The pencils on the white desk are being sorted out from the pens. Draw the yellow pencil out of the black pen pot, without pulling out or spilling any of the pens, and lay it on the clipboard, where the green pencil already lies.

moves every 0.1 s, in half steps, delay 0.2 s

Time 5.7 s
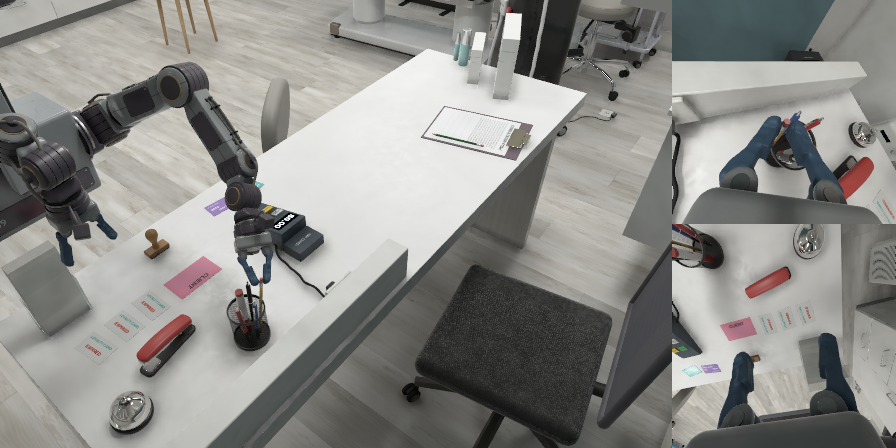C542 R379664417500600500437500423072e316600418 L452701427522556420407487465006e412627502

hold
L500498500
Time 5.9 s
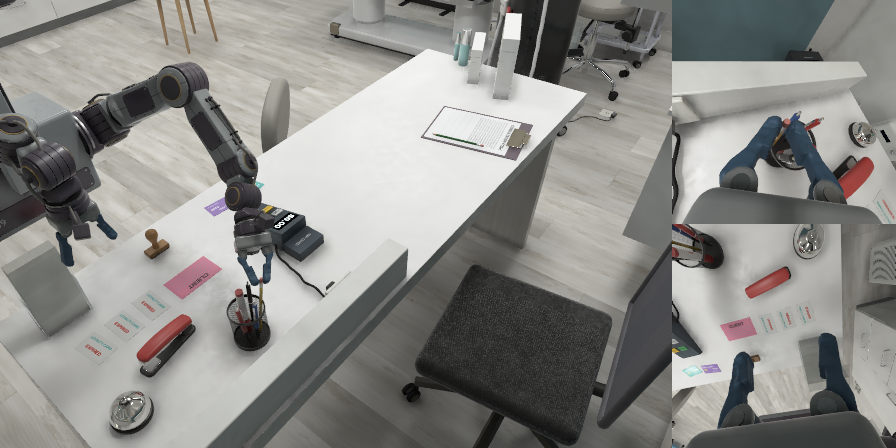C542 R379664417500600500437500423072e316600418 L452701427522556420407487465006e412627502

L502492500
L502482500
L504468501
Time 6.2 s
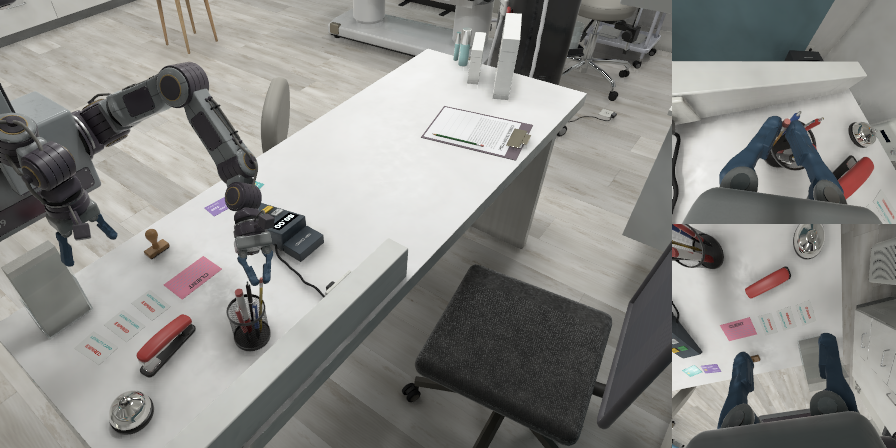C542 R379664417500600500437500423072e316600418 L452700427522556420407487465006e412626502

L506454503
L508436503
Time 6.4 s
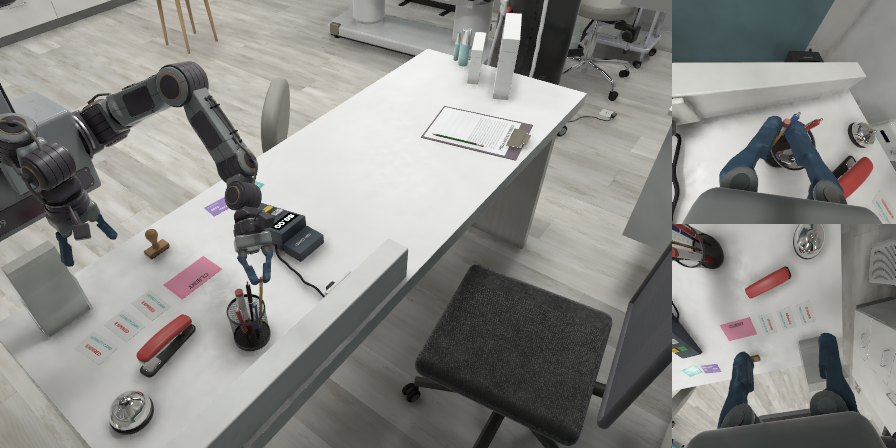C542 R379664417500600500437500423072e316600418 L452698427522556420407487465006e411625503

L512422504
L512408504
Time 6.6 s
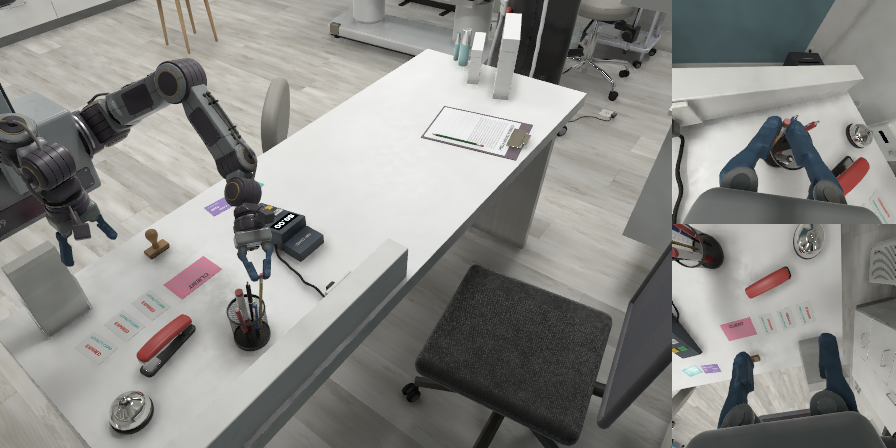C542 R379664417500600500437500423072e316600418 L452695427522556420407487465006e410623504

L514400504
L514390504
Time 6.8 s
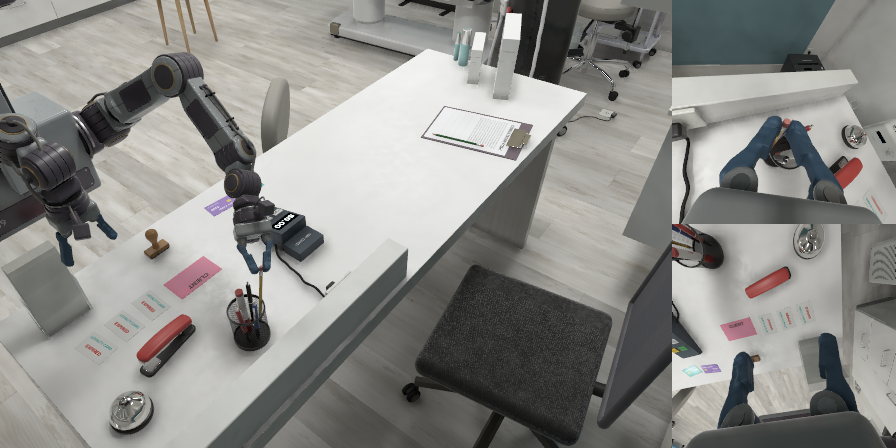C542 R379664417500600500437500423072e316600418 L453689427522556420407487465006e408619506

L516386504
L517388508502504498500
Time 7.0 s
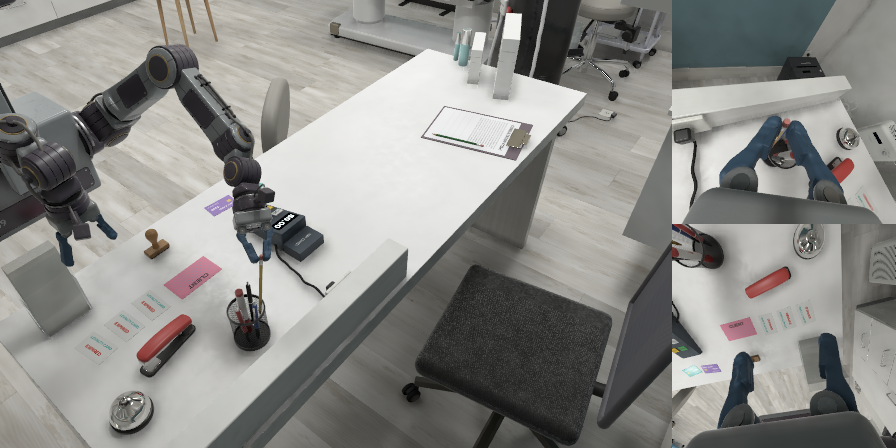C542 R379664417500600500437500423072e316600418 L454681428522556420407487465006e405615507

L516398512507508495500
L514424518512516487500
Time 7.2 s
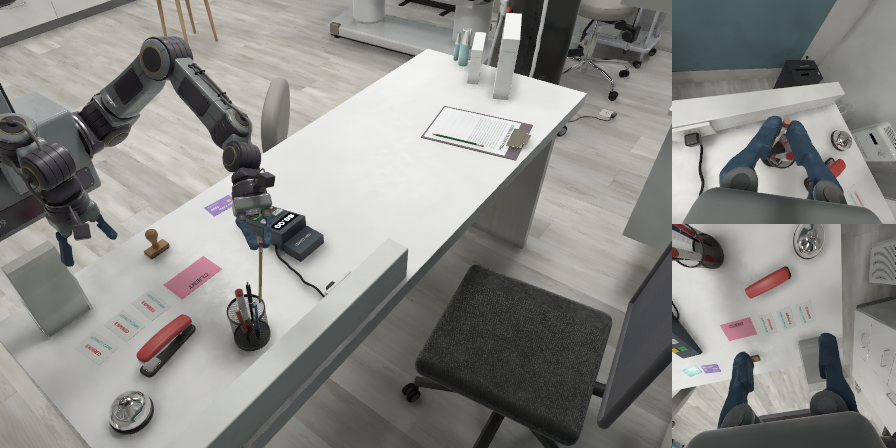C542 R379664417500600500437500423072e316600418 L456669428522557420407487465006e403612509

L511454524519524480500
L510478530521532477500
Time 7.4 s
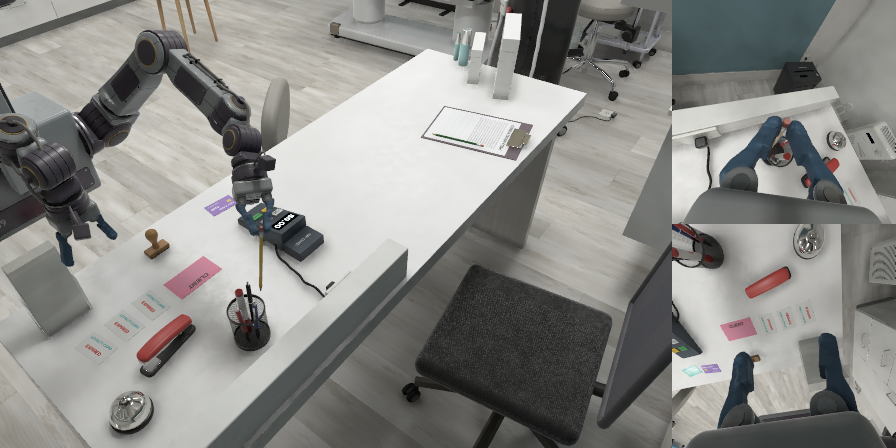C542 R379664417500600500437500423072e316600418 L457661430520558421406490468006e401610510

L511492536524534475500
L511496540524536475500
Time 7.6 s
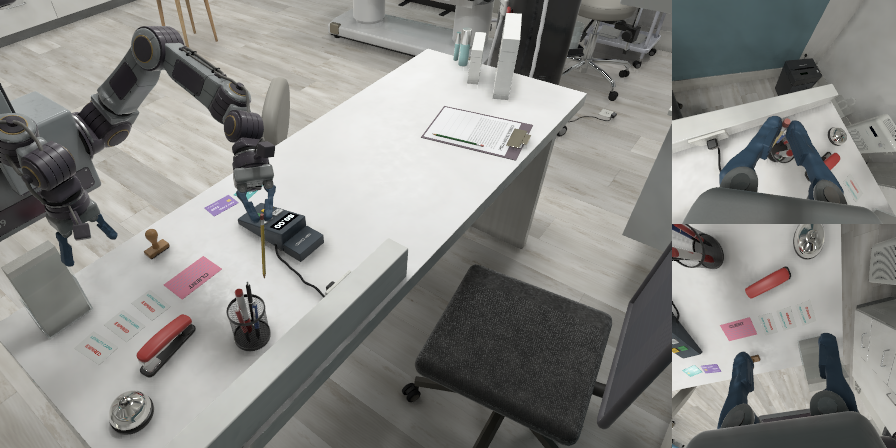C542 R379664417500600500437500423072e316600418 L458659431519561423404496473005e400609510

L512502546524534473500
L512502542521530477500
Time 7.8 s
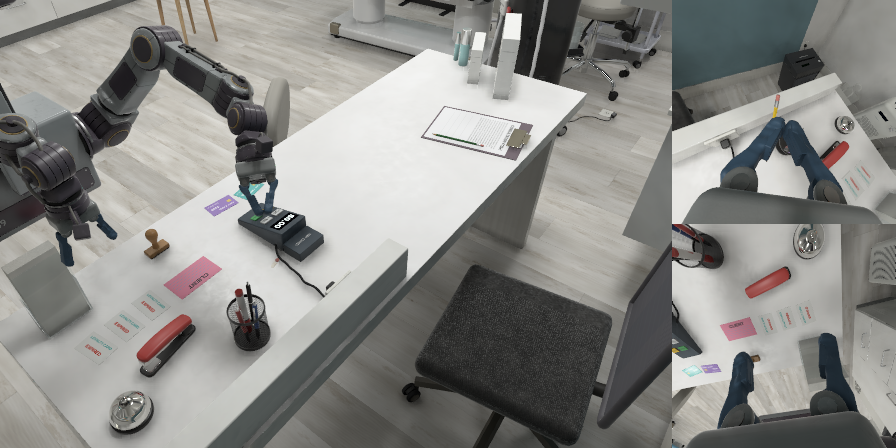C542 R379664417500600500437500423072e316600418 L459659434516564425402504483000e401610510

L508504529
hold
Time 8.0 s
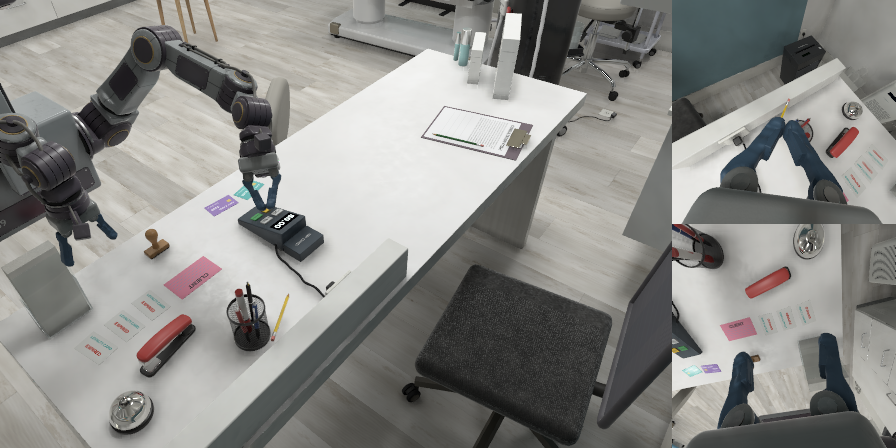C542 R379664417500600500437500423072e316600418 L460659438514568428401512493000e401610510

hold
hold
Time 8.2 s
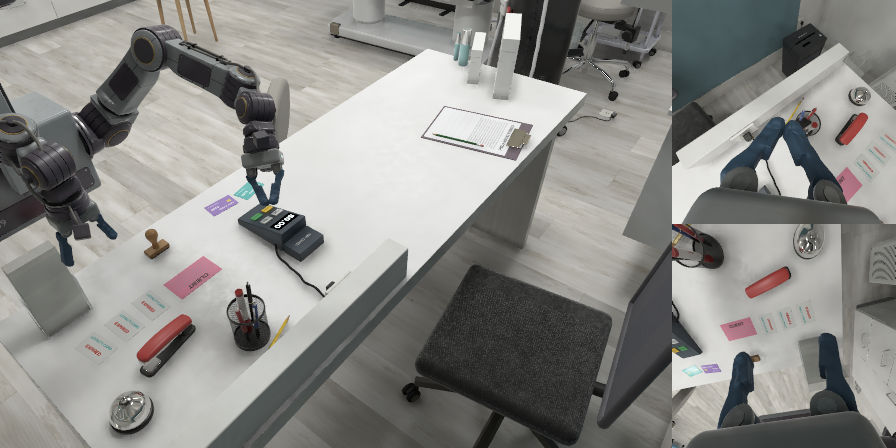C542 R379664417500600500437500423072e316600418 L460659441513570430401517500000e401610510

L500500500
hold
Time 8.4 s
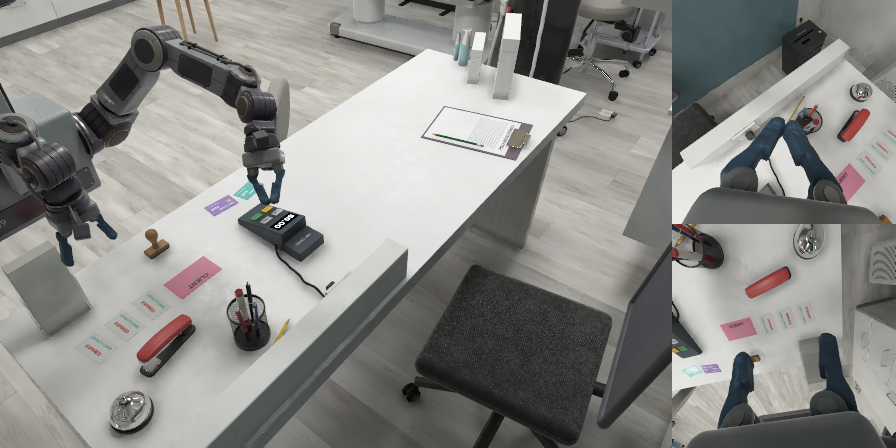C542 R379664417500600500437500423072e316600418 L460659441512571430401517500000e401610510

B501505494
B503515480
B505529463
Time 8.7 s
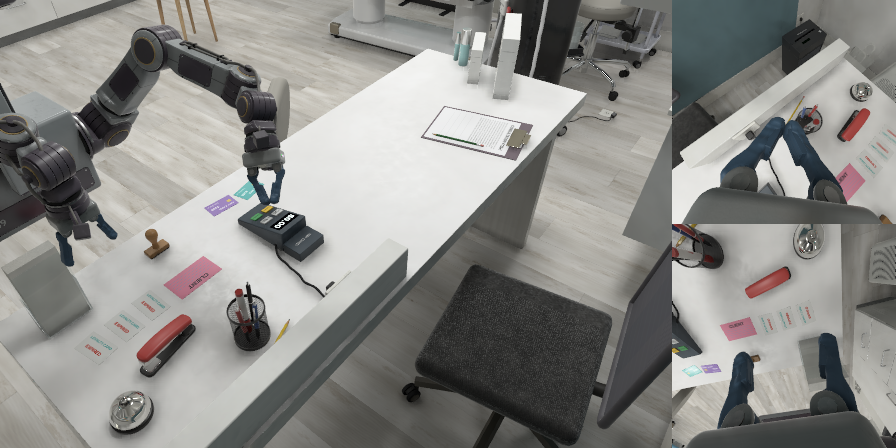C542 R379664417500600500436500423072e316600419 L460659441512571430401517500000e401610510

B508541448
B510550437
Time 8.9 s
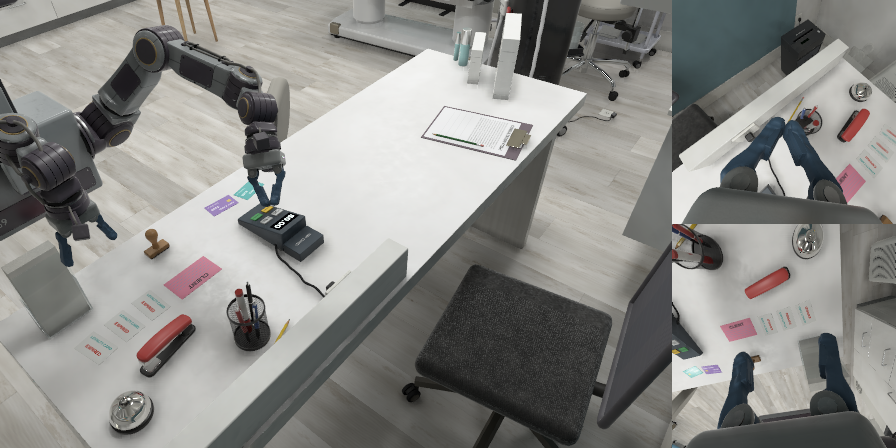C542 R380664417500600500434500425072e317600422 L461659438510571430401517503000e407610509

B511553432
B511553432
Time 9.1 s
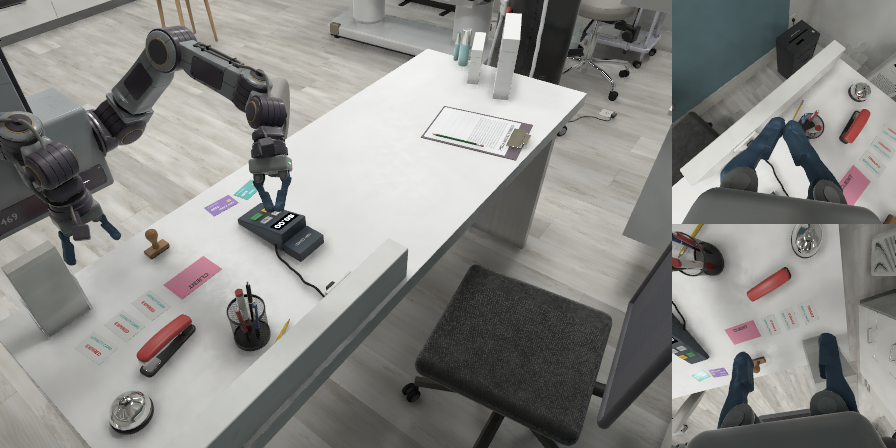C542 R382664418500600500428500431072e320600428 L465659432504571429402517511000e417610507

B510548439
B508539450
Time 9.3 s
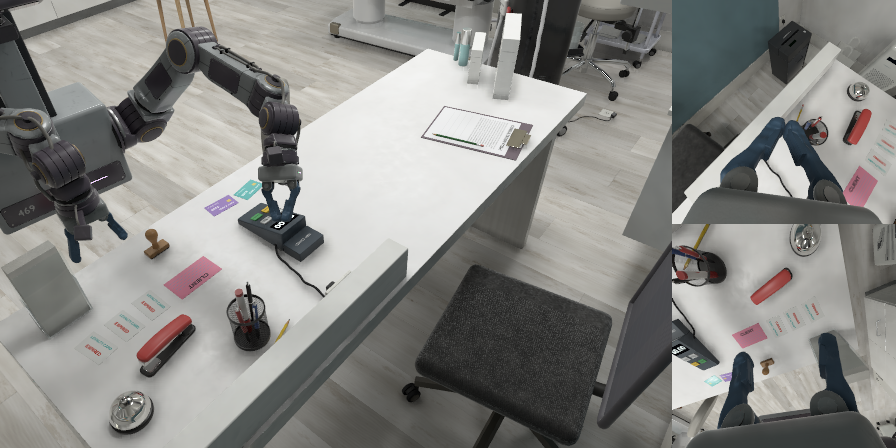C542 R385664419500600500420500440072e323600435 L469659422495571430404517523000e428610504

B505526465
B502512483
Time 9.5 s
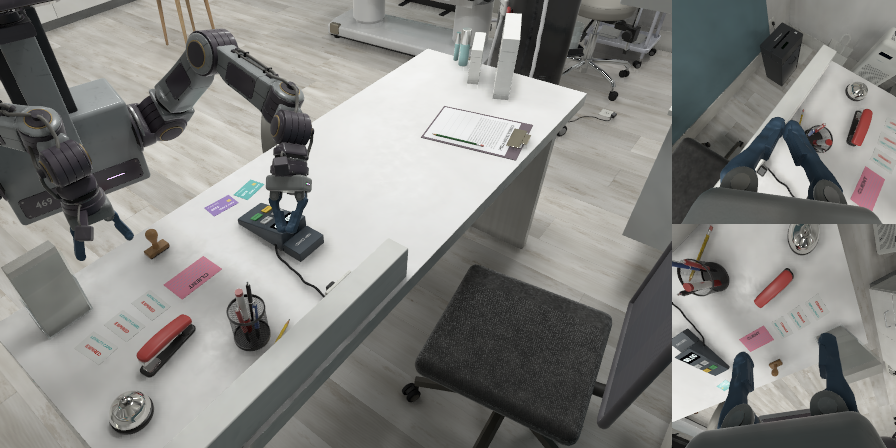C542 R388664419500600500415500447072e327600440 L472659416490571430406517531000e437610500

hold
hold
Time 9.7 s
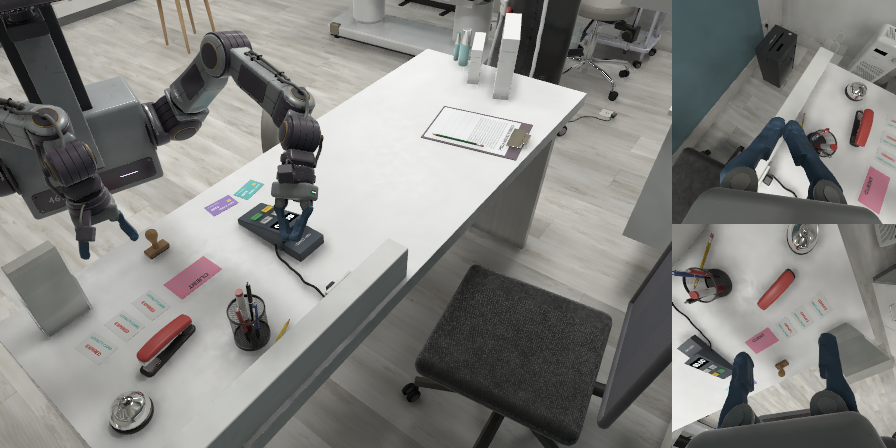C542 R388664419500600500414500449072e328600442 L472659413488571430407517534000e440610499

hold
hold
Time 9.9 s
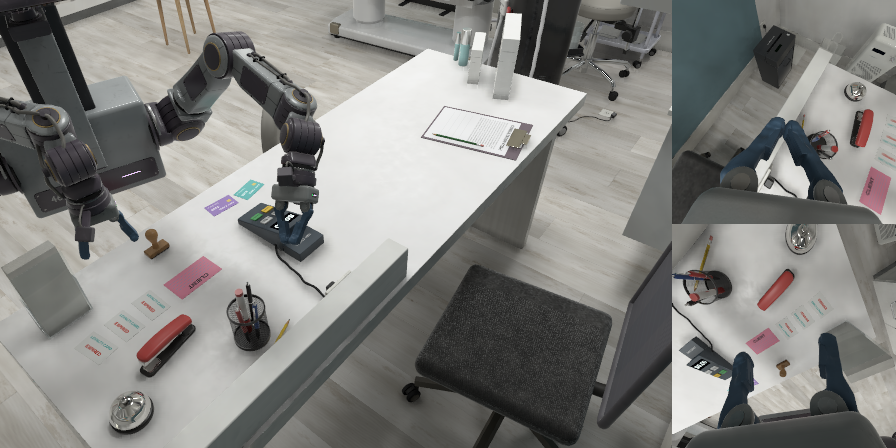C542 R388664419500600500414500449072e328600442 L471659413488571430407517534000e439610499

hold
L496508512502500500520
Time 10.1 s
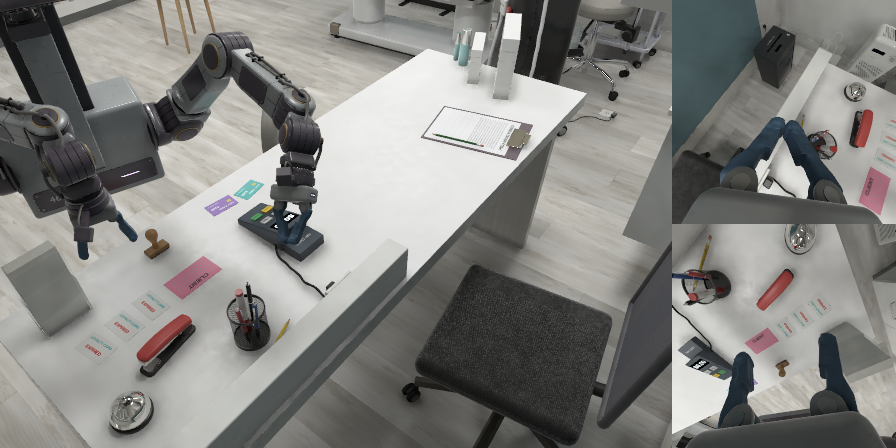C542 R388664419500600500414500449072e328600442 L471659413488571430407517533000e439610499

L495518524504500503500
L488536545507500505500
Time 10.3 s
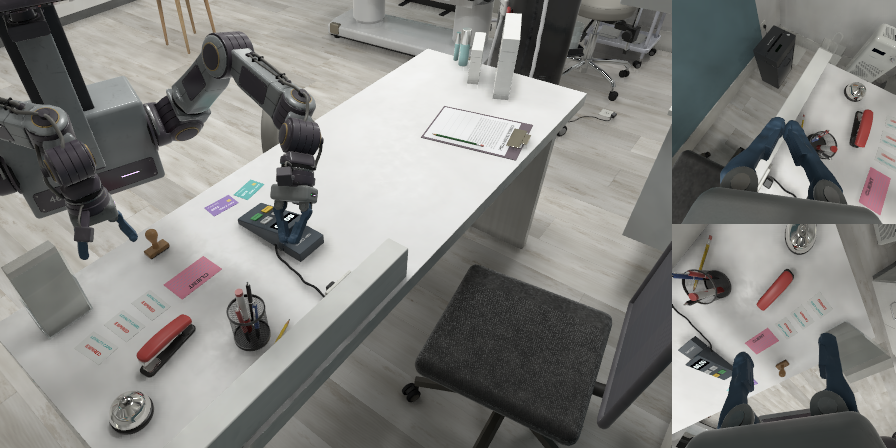C542 R388664419500600500414500449072e328600442 L471659413488571430407517533000e439610499

L483556562509500505500
L482580576513500508500
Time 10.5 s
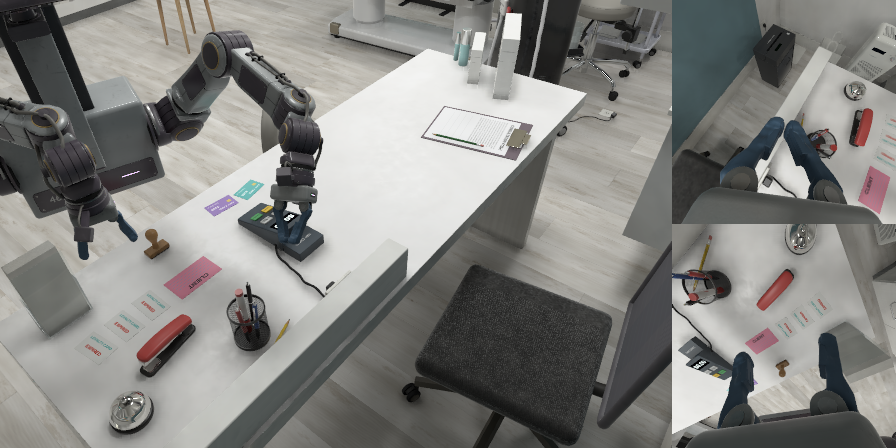C542 R388664419500600500414500449072e328600442 L471661416487572431407515534012e439609500

L479600580515500508500
L482616574517500510500
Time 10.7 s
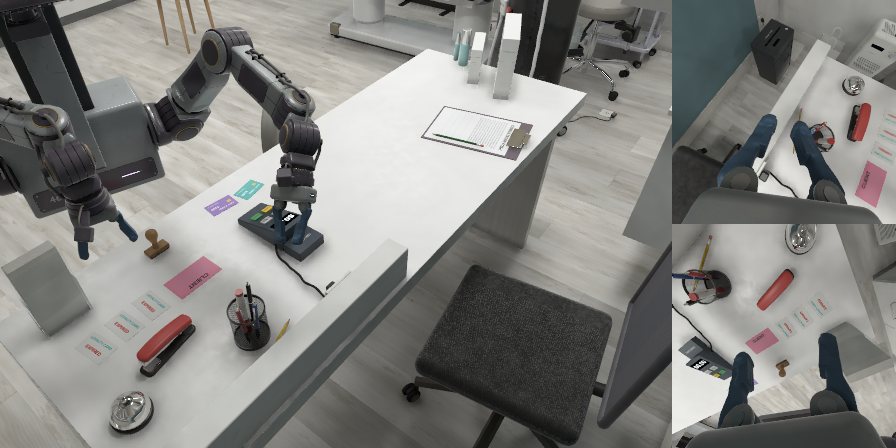C542 R388664419500600500414500449072e328600442 L470665420486573433407514534020e438607503

L483626566517500510500
L486634555517500510500
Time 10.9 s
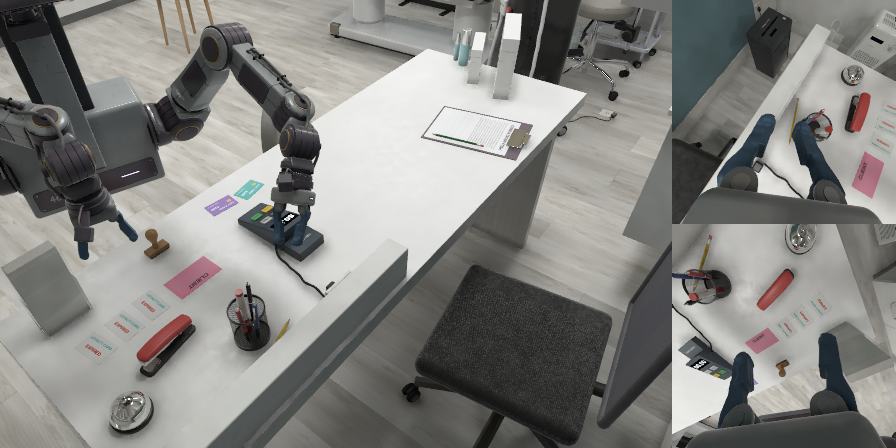C542 R388664419500600500414500449072e328600442 L468674427485575436407510534020e439607504

L488636543515500508500
L492634531513500506500
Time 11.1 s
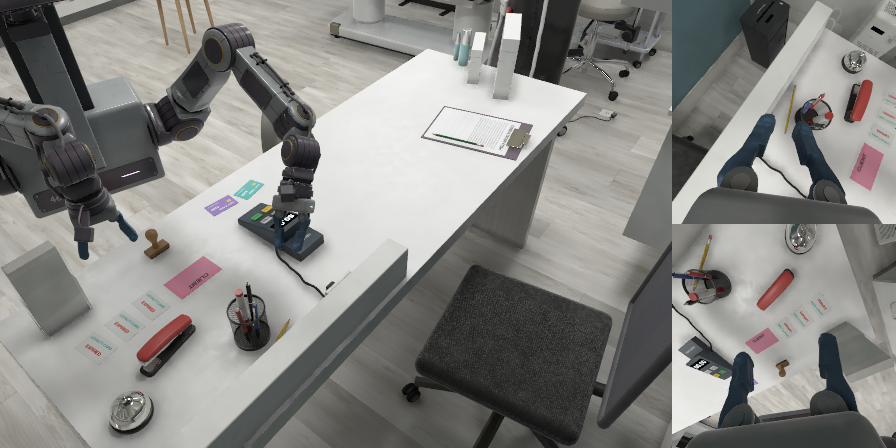C542 R388664419500600500414500449072e328600442 L467687433482578440406505535020e441610502

L495628522
L496614516
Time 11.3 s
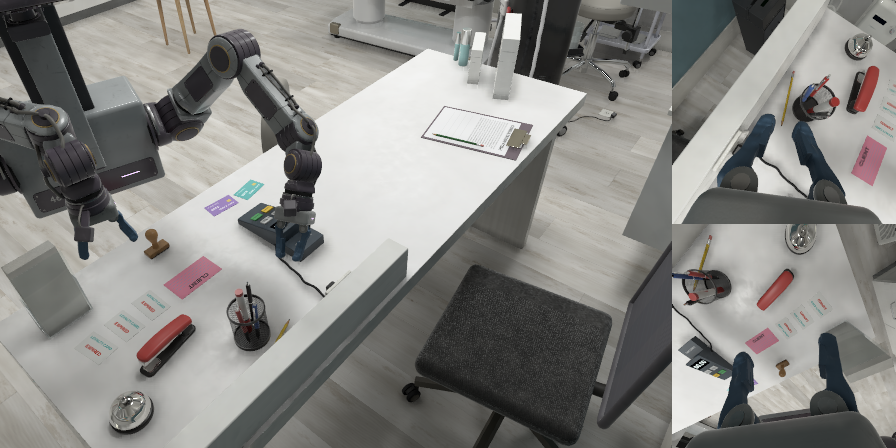C542 R388664419500600500414500449072e328600442 L466695435480579443406502535020e444614499

L499594510502500500500
L499570506
